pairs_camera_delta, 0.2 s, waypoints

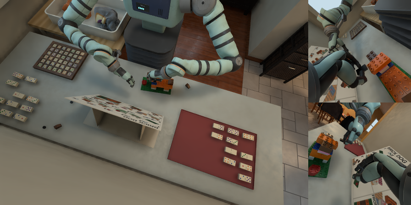R -126 -103 822, 19 47 86, 74 51 -45, 8, tips 13 29 105, 17 49 106, 3 49 105. L 3 -121 835, -5 34 94, 99 14 1, 5, tips 14 -26 90, 15 -50 91, 5 -38 54. Base. Camera 1597, 6 -39 -92

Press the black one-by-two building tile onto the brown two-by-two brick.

R: position x=+0 y=+0 z=+0 grip=+1 thumb thumb_x=+0 thumb_y=+0 thumb_z=+0 index index_x=+0 index_y=+0 index_z=+0 middle middle_x=+0 middle_y=+0 middle_z=+0 | L: position x=-24 y=-31 z=+10 rotation rx=+1.1 ry=+0.5 rz=+0.7 grip=-5 thumb thumb_x=+1 thumb_y=-3 thumb_z=-1 index index_x=+1 index_y=+3 index_z=-1 middle middle_x=+0 middle_y=+0 middle_z=+0
